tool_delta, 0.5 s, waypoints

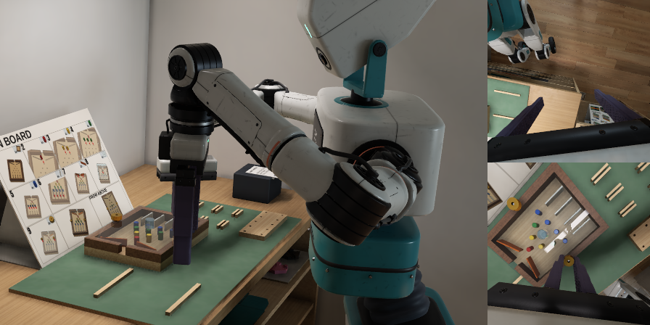R -94 661 1753, 0 100 0, 96 0 30, 24. L -57 444 1134, 0 100 0, -2 0 -100, 128. Base. Camera 733, 2 27 96, 100 -7 0

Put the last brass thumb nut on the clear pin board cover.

R500500503500500580476 L499500500 B499500500
